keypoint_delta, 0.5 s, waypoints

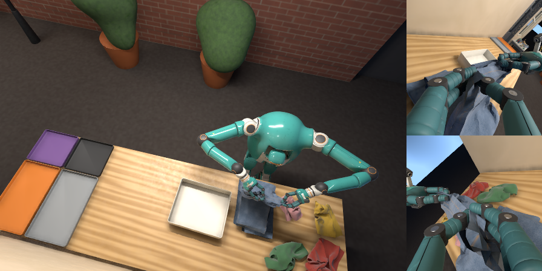R 431 1359 326, 67 35 -66, -73 47 -50, 0, tips 0 -8 146, 12 1 146, -12 7 148. L 564 1356 296, -89 35 -29, -44 -47 77, 0, tips 0 8 146, 12 -4 146, -12 -8 147. Base. Camera 2483, 5 87 48, 100 -5 0

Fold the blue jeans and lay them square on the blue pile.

R493532463499517507499520511t500528483i500482489m500477488 L489533464504518506506521509t500472482i500520489m500523487 B500500500
